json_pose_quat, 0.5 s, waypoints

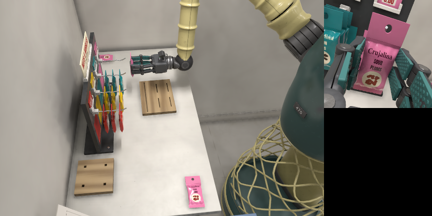R 686 -509 164, 98 -18 -1, -18 -98 -1, 46. Base. Camera 836 439 951, -19 -63 -75, -96 28 0
{"arm": {"position": [0.686, -0.509, 0.164], "rotation": [0.060, 0.706, -0.065, 0.702], "gripper": 0.046}, "base": [0.000, 0.000, 0.000]}

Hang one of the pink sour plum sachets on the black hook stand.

{"arm": {"position": [0.738, -0.518, 0.152], "gripper": 0.044}}
